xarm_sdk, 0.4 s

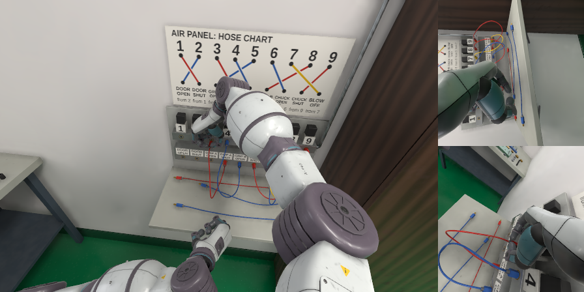R 809 205 208, 18 -15 -97, -26 94 -20, 0, tips 25 43 134, 28 70 135, 8 56 78. L 576 86 69, 40 71 -57, -89 46 -6, 3, tips 24 -42 133, 26 -75 136, 9 -54 93. Base. Camera 276 -102 708, 70 35 -63, 48 -88 4
right.set_servo_cartesian([808.6, 204.6, 208.4, -168.4, 7.4, -163.0])
right.set_gripper_position(0)
right.move_thumb(24.8, 43.3, 133.6)
right.move_index(27.7, 70.3, 135.4)
right.move_middle(8.4, 55.5, 78.2)
left.set_servo_cartesian([576.3, 86.2, 69.0, -174.4, 54.8, -112.6])
left.set_gripper_position(19)
left.move_thumb(23.9, -41.8, 133.4)
left.move_index(26.4, -75.2, 135.7)
left.move_middle(8.9, -54.5, 92.7)
base.move(0.0, 0.0, 0.0)

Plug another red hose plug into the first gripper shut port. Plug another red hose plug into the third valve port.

right.set_servo_cartesian([809.7, 204.9, 211.0, -168.4, 7.4, -163.0])
right.move_thumb(24.8, 47.8, 131.6)
right.move_index(28.5, 65.4, 132.5)
right.move_middle(8.4, 55.5, 78.1)
left.move_thumb(23.8, -41.9, 133.3)
left.move_index(26.5, -75.9, 135.3)
left.move_middle(8.9, -54.6, 92.7)
base.move(0.2, 0.1, 0.0)
